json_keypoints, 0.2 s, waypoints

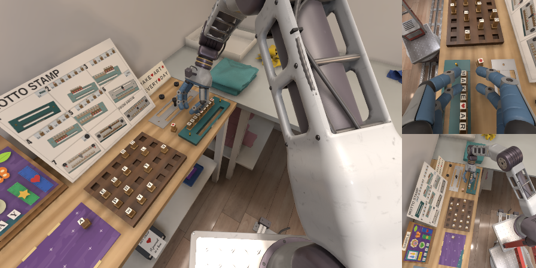R 787 256 78, -51 30 -81, 51 86 0, 26, tips 18 -21 147, 18 21 147, -18 21 146, -18 -21 146. Base. Head 2 52. Camera 278 193 578, 61 2 -79, 4 -100 0
{"arm": {"points": [847.9, 220.2, 175.0, 774.8, 236.6, 78.4, 798.4, 276.0, 78.2], "thumb": [18.4, -21.1, 146.8], "index": [18.4, 20.9, 146.9], "middle": [-18.4, 21.1, 146.3], "ring": [-18.4, -20.9, 146.3]}, "base": [0.0, 0.0, 0.000], "head": [0.040, 0.910]}

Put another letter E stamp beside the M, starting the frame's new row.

{"arm": {"points": [801.9, 257.5, 175.7, 728.8, 273.3, 79.2, 752.0, 312.9, 78.9], "thumb": [18.4, -20.6, 146.8], "index": [18.4, 20.5, 146.8], "middle": [-18.4, 20.7, 146.2], "ring": [-18.4, -20.5, 146.3]}, "head": [0.042, 0.910]}
